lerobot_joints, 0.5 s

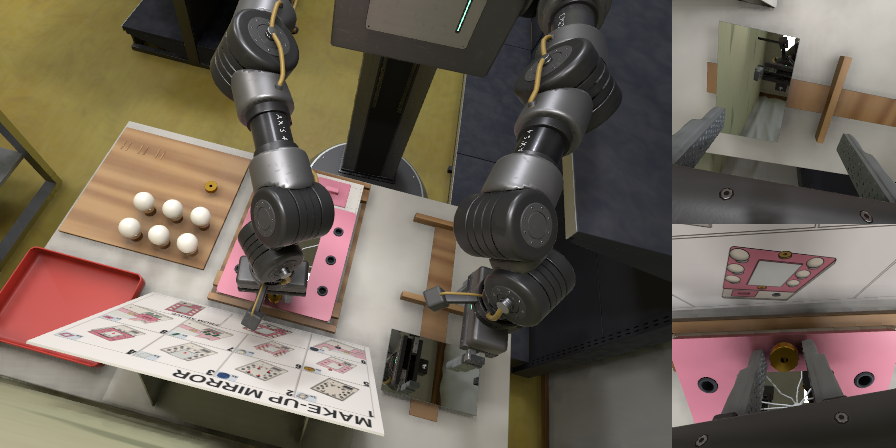R joints 95 1 -119 40 -74 25 123, 675 -164 43, 0 0 -100, 13 -99 0, 36. L joints 104 -9 -145 28 -71 57 -144, 697 146 145, 0 -1 -100, -100 9 0, 110. Torso joints 662. Base. Camera 899 -81 767, -48 0 -88, -18 98 10
{"right_j1.pos": 95.0, "right_j2.pos": 1.4, "right_j3.pos": -119.3, "right_j4.pos": 40.0, "right_j5.pos": -74.4, "right_j6.pos": 25.2, "right_j7.pos": 123.1, "right_grip.pos": 32, "left_j1.pos": 103.9, "left_j2.pos": -9.4, "left_j3.pos": -145.5, "left_j4.pos": 28.2, "left_j5.pos": -70.6, "left_j6.pos": 57.1, "left_j7.pos": -144.1, "left_grip.pos": 100, "t1.pos": 661.6, "forward.pos": 0.0, "left.pos": 0.0, "turn_left.pos": 0.0}

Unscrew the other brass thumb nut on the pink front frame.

{"right_j1.pos": 92.6, "right_j2.pos": 0.8, "right_j3.pos": -112.3, "right_j4.pos": 34.6, "right_j5.pos": -79.3, "right_j6.pos": 19.6, "right_j7.pos": 156.9, "right_grip.pos": 32, "left_j1.pos": 103.7, "left_j2.pos": -9.3, "left_j3.pos": -145.1, "left_j4.pos": 28.1, "left_j5.pos": -70.7, "left_j6.pos": 56.6, "left_j7.pos": -144.2, "left_grip.pos": 100, "t1.pos": 665.0, "forward.pos": 0.1, "left.pos": 0.0, "turn_left.pos": 0.0}
